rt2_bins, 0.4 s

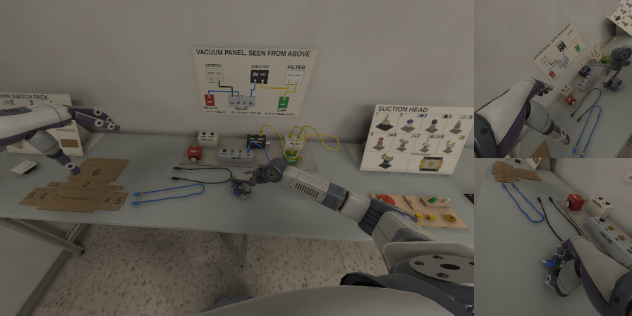R 504 -109 -5, -20 31 -93, 85 53 0, 0, tips 18 35 105, 19 56 107, 7 43 66, -9 40 59, -21 40 53. L 459 220 377, 26 -22 -94, -72 60 -35, 96, tips 15 12 123, 21 -106 124, 4 -106 125, -13 -107 122, -28 -104 102. Base. Head -13 46. Camera 128 -19 616, 68 -16 -72, -23 -97 0

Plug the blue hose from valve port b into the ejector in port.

0 128 128 142 128 128 128 255 128 123 131 127 133 132 128 129 126 128 129 126 128 129 127 128 128 128 128 128 128 0 128 128 128 128 128 128 128 128 128 128 128 128 128 128 128 128 128 128 128 128
